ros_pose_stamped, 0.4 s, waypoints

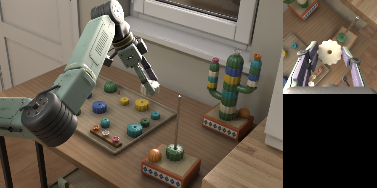R 625 -308 282, 33 -37 -87, -74 -67 0, 54. Base. Camera -208 -955 860, 67 54 -50, 64 -77 3
pose: {position: {x: 0.6251, y: -0.3079, z: 0.2821}, orientation: {x: 0.883, y: -0.393, z: 0.235, w: 0.107}}
gripper: {position: 0.0536}
base: {forward: 0.0000, left: 0.0000, turn_left: 0.000}

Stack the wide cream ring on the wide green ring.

pose: {position: {x: 0.6315, y: -0.4117, z: 0.3535}, orientation: {x: 0.862, y: -0.435, z: 0.232, w: 0.122}}
gripper: {position: 0.0479}
